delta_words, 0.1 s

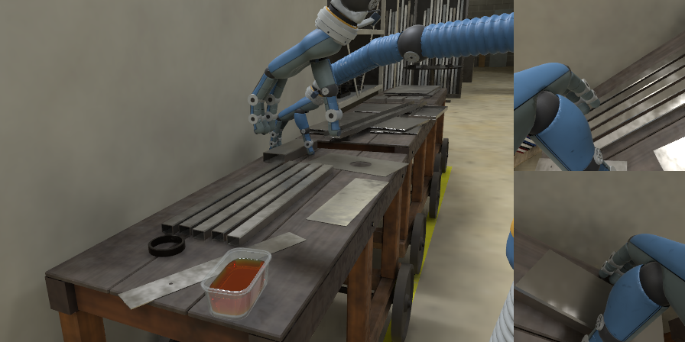R 126 414 1786, -2 100 -3, -84 0 54, 146, tips 26 -11 198, 37 161 200, 7 161 200, -22 161 194. L 93 184 1029, 0 100 1, 89 0 -46, 138, tips 27 7 198, 37 -157 200, 7 -156 199, -22 -158 194. Camera 1167, -1 27 96, 100 4 0

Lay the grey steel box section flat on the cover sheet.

R right 1 up 3 near 2 close 1t500500500i500500500m500500500r500500500 L right 0t500500500i500500500m500500500r500499500
